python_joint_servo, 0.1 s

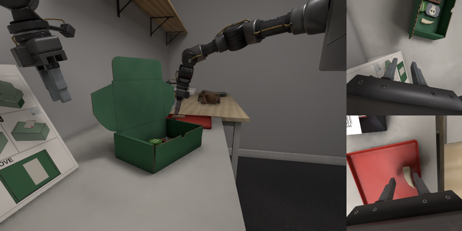R joints 87 25 -123 46 -51 21 -81, 699 -358 848, 17 9 -98, 37 -93 -2, 48. L joints 104 20 -131 51 -62 48 -152, 663 285 996, -7 -26 -96, -99 16 3, 36. Torso joints 759. Base. Camera 225 539 1052, 47 -85 -22, -87 -49 1
right.servo_j([1.527, 0.432, -2.143, 0.805, -0.888, 0.363, -1.405])
right.gripper.move(0.048)
left.servo_j([1.821, 0.348, -2.286, 0.895, -1.087, 0.831, -2.648])
left.gripper.move(0.036)
torso.move(0.759)
base.move(0.000, 0.000, 0.000)

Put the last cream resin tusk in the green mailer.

right.servo_j([1.528, 0.434, -2.142, 0.809, -0.888, 0.359, -1.403])
left.servo_j([1.822, 0.349, -2.285, 0.897, -1.087, 0.830, -2.647])
